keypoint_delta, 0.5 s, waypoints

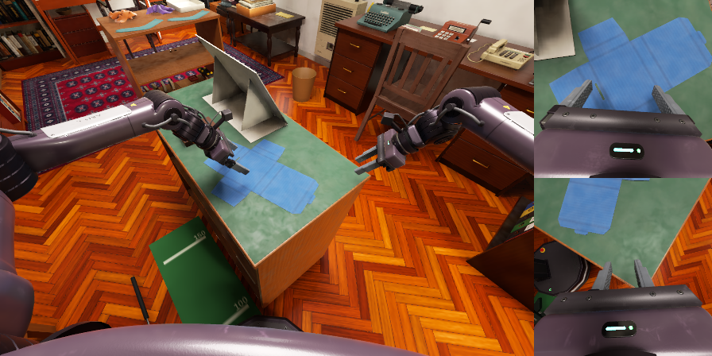R 284 492 446, -55 82 17, 29 0 96, 40. L -97 511 494, 53 82 23, 40 0 -92, 110. Base. Camera 573, -1 78 63, 100 1 0

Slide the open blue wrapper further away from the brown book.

R501518500 L499518500 B500500500
